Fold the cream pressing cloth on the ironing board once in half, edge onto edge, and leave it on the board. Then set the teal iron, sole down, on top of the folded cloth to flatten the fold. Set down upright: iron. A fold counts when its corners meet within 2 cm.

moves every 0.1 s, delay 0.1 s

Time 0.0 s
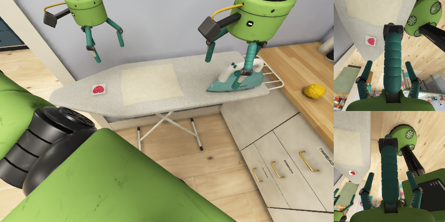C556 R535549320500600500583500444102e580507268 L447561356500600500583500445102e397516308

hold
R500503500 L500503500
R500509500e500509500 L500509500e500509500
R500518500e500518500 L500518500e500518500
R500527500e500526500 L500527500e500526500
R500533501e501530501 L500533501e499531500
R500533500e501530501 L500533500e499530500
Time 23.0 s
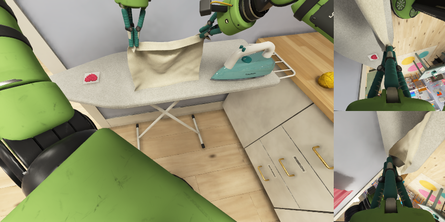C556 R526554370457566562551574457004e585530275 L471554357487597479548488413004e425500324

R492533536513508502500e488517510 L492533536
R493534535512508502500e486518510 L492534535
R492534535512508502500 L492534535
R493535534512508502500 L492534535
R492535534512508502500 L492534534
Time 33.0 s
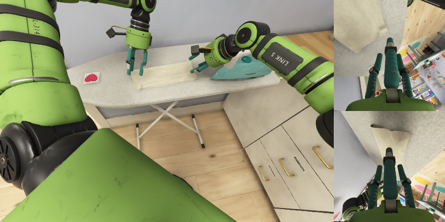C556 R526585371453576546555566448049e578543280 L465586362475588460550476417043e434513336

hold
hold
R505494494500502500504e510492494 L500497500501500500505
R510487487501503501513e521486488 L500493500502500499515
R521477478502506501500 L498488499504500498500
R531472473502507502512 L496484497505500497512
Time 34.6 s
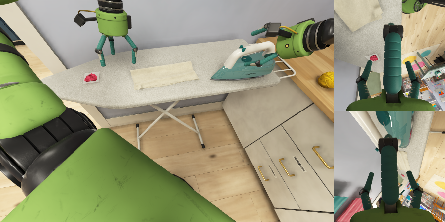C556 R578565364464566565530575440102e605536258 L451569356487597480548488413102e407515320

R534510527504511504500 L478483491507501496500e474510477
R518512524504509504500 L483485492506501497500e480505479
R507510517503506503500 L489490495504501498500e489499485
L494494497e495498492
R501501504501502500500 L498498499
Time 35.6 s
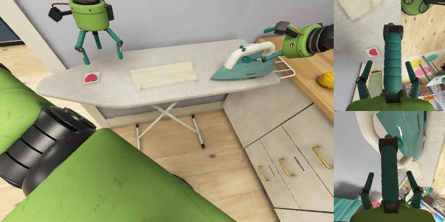C556 R587569373469561572518579441102e602540262 L445564352492599488546493412102e399517312

R494511517
R492517522
R492521522500500499500
R492519520
R494515515
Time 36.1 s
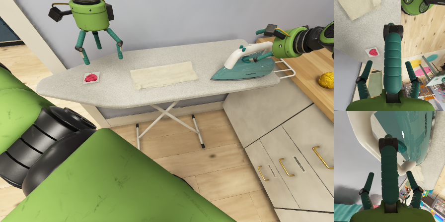C556 R584575381469562572519578441102e593544270 L445564352492599488546493412102e399517312

R496510511
R497507507
hold
hold
hold
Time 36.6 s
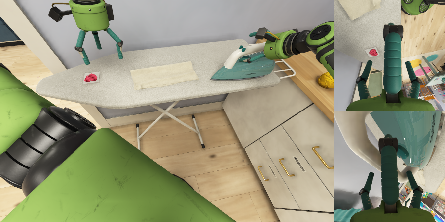C556 R583578384469562572519579441102e589545273 L445564352492599488546493412102e399517312

R501500500500500500460
R501500500500500500460
R500500500500500500460
R500500500500500500460
R500500500500500500460
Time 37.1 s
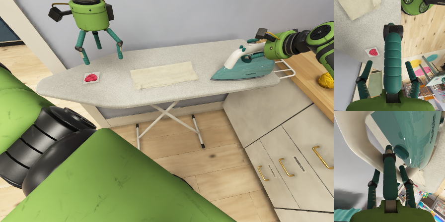C556 R582578384469562572519578441047e589545274 L445564352492599488546493412102e399517312

R501498501501501500460
R501498500500501501490
R501498500500501501490
R501498500500501501490
hold
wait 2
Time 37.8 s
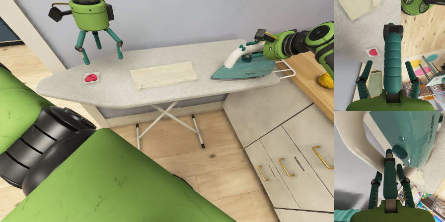C556 R583578384470562572520578441042e589545273 L445564352492599488546493412102e399517312

R501498499
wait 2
R500493499
R498487499
R493480499
R483472499
R469468498
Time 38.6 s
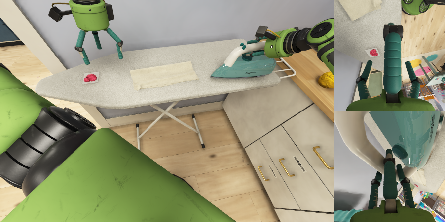C556 R581575384470562572519578440042e588543273 L445564352492599488546493412102e398517311

R458467496
R449473496
R443478496
R439483496
R437486496e487477507
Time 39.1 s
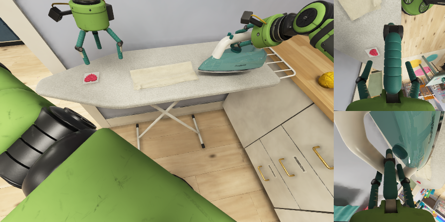C556 R561566383470562572519578441042e589536272 L445564352492599488546493412102e399517311

R436488496e483478508
R436489496
R437491496501500500500
R437491496
R437493496
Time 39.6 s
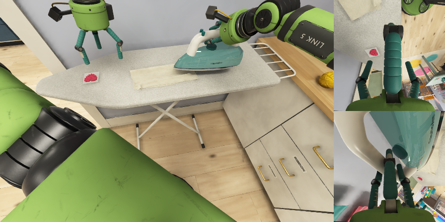C556 R535564382470562573518578441042e580527276 L445564352492599488546493412102e399517311

R437494496500501500500
R437497496
R438500496
R444507496
R452513497
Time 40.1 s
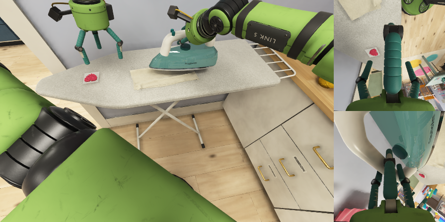C556 R509564381471562573518578440042e565524281 L445564352492599488546493412102e399517311

R467519497501500500500
R481523497
R492520497
R499516497
R500508497
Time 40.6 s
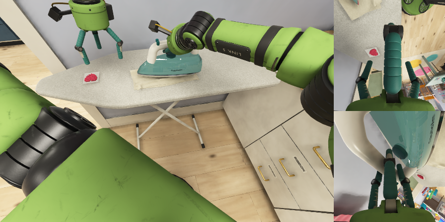C556 R500574381471562573518579441042e558527284 L445564352492599488546493412102e399517311

R501502497500500500500
hold
R500496498
hold
hold
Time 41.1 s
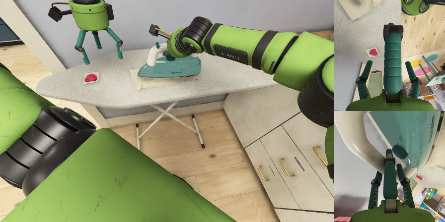C556 R500575381471562573518578440042e558528284 L445564352492599488546493412102e399517311

R500497498
R500500498501501500500
R500502498
R500504498
R500503497
R500504497
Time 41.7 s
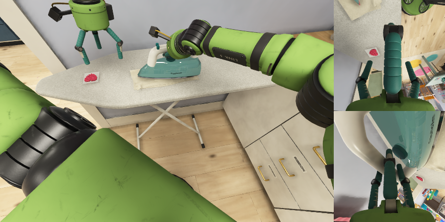C556 R500577381471561573517579441042e558529284 L445564352492599488546493412102e399517311

R500503497
R500505498
R501507498
R501497499500500501500
hold
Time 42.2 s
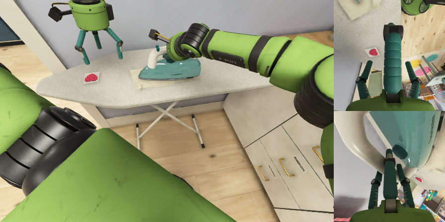C556 R500578381471561574518579442042e558529285 L445564352492599488546493412102e399517312

hold
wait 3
R500497498500500500500
hold
hold
hold
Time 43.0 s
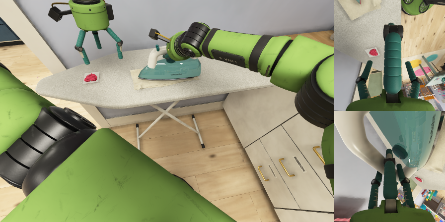C556 R500578381472562573518579441042e558529284 L445564352492599488546493412102e399517311

R500499499500500500540
R500500499500500501540
R500501499500500501540
R500503500499500501536
hold
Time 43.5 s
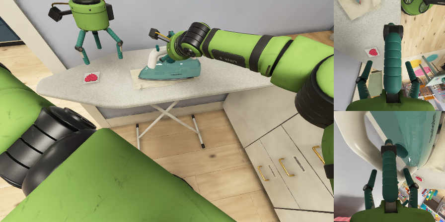C556 R500578381471561574517579441099e558529285 L445564353492599488546493412102e399517312

hold
R500500498
R503494492
R506487485
R512478475
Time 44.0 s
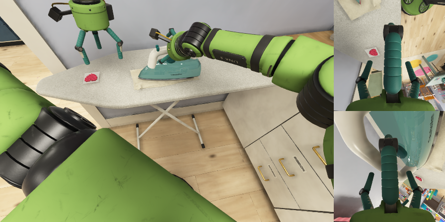C556 R501576379471562573517579441102e560527284 L445564352492599488546493412102e399517312

R516471465
R523465456
R527462451
R531460449
R532462450e541466459
